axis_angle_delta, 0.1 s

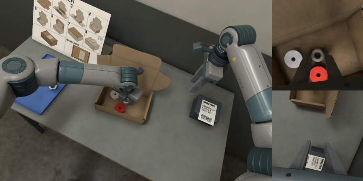R 692 -387 237, 0 5 -100, 100 -7 0, 39. L 658 -137 20, 14 -4 -99, -29 -96 0, 33. Camera 266 -156 806, 51 -2 -86, 20 -97 14

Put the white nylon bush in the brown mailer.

right position: 0.1 0.0 -0.1; rotation: -0.50 0.85 -0.16 0.1
left position: -0.1 0.0 -0.5; rotation: 0.19 0.98 -0.04 0.2; gripper: 2.3
